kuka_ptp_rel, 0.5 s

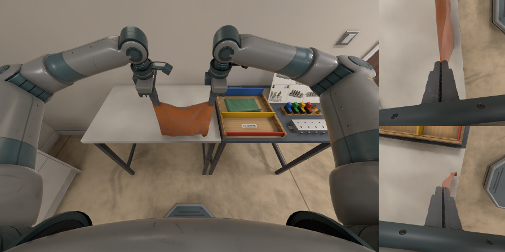R joints 89 30 -78 116 82 -100 -6, 573 -102 294, 21 0 -98, -98 0 -21, 2. L joints 87 37 -75 118 82 -101 -11, 571 151 294, 21 0 -98, -98 0 -21, 2. Torso joints 795. Base. Head 0 52. Camera 132 0 685, 61 0 -79, 0 -100 0

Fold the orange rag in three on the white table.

R: PTP_REL {A1 -0.26, A2 0.08, A3 -0.16, A4 -0.29, A5 -0.38, A6 0.23, A7 -0.39}
R: GRIP(0.0)
L: PTP_REL {A1 -0.29, A2 0.13, A3 -0.14, A4 -0.29, A5 -0.40, A6 0.25, A7 -0.45}
L: GRIP(0.1)
